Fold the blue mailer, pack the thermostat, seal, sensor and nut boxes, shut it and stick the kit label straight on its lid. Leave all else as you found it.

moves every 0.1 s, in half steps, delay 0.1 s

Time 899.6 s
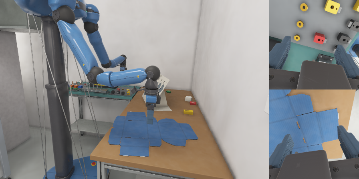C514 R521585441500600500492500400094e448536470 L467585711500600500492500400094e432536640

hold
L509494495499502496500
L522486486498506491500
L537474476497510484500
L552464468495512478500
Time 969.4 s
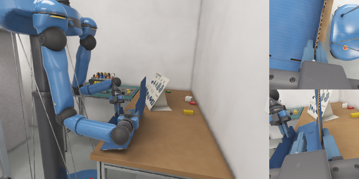C514 R500581453522499598597493478036e418581435 L474612510511588455404521517007e391578554

R468514506488500476500 L496502501498496486500
R467514505489502478500 L496502501498496486500
R467514505490502477500 L494502502500498484500
R467514507490502477500 L494502502500498484500
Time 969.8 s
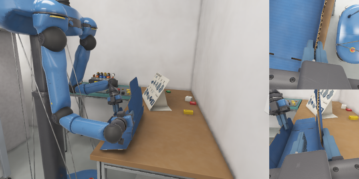C514 R493584454523505597594474479036e411582438 L472612510521586453407532516007e383575556

R467516507489502475500 L494502502498496483500
R467520507489502472500 L494502502497496481500
R466524506491502471500 L494504502499498480500
R464524507491502471500 L494504502499498480500
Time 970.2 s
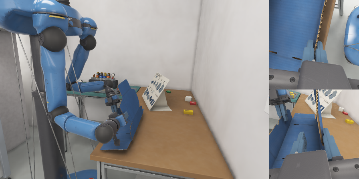C514 R486588455526507596587454480036e404582443 L471613511532581451411544515007e375571558

R470520505492500475500 L495502504498498483500
R484512503497500487500 L497500503499498490500
R496504501
hold
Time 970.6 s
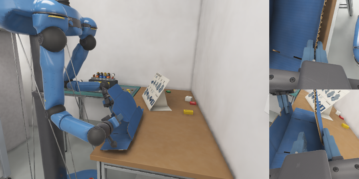C514 R480592457529507595577439482036e399581447 L470613511541576450417554514007e368567561

hold
R486514502497500484500 L500502500499498493500
R473526502495500473500 L498504501498498486500
R479518503496500480500 L498504501498498489500
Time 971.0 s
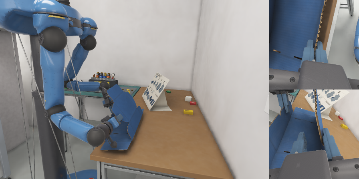C514 R479593457529507595574435482036e398581448 L470613511542575449418556514007e367566561

R493504501499498496500
R513490497502498511500 L503500500501496504500
R529478494505500524500 L506500500502498511500
R533474495505500530500 L506498500503498513500
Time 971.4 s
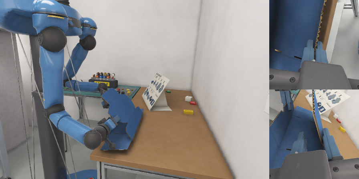C514 R477594457529506595571431483036e397581449 L469614511545573449420559513007e366565563

R533474495505498530500 L506498500503498513500
R531474497506498529500 L504498499502498514500
R531474497506500529500 L506496500502498514500
R531480497508500528500 L506496500503500516500
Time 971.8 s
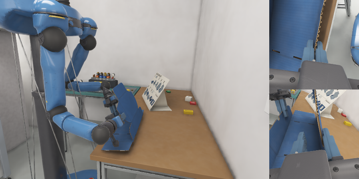C514 R484589456527508596584450481036e403582444 L470613511538578451414550514006e371569560

R533484495508498528500 L507496499503500516500
R534488494508498528500 L507498499503498519500
R533490493509500526500 L507498499503498519500
R533488493511500528500 L507498499503500519500
